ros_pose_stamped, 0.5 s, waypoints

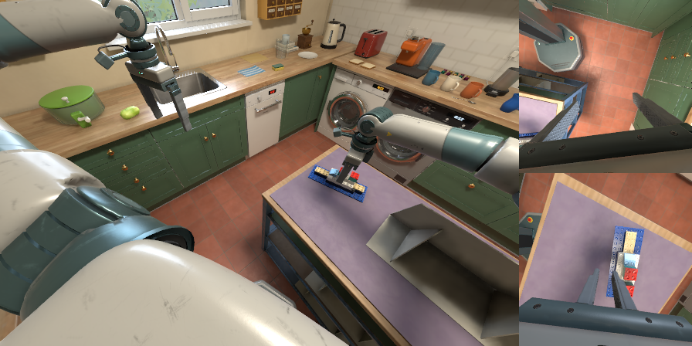R 660 -25 985, 1 0 -100, 100 -7 1, 30. L 400 543 1204, 0 0 -100, 0 100 0, 128. Base. Camera 121 42 1538, 54 32 -78, 51 -86 0
right_pose: {position: {x: 0.6597, y: -0.0250, z: 0.9854}, orientation: {x: 0.733, y: 0.680, z: 0.004, w: 0.003}}
right_gripper: {position: 0.0297}
left_pose: {position: {x: 0.3998, y: 0.5431, z: 1.2042}, orientation: {x: 0.001, y: -1.000, z: 0.001, w: 0.001}}
left_gripper: {position: 0.1280}
base: {forward: 0.0000, left: 0.0000, turn_left: 0.000}

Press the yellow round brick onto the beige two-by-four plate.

right_pose: {position: {x: 0.5384, y: -0.0532, z: 0.9655}, orientation: {x: 0.767, y: 0.641, z: 0.000, w: -0.003}}
left_pose: {position: {x: 0.4003, y: 0.5435, z: 1.2038}, orientation: {x: 0.000, y: -1.000, z: 0.001, w: 0.000}}
base: {forward: -0.0001, left: -0.0001, turn_left: 0.000}
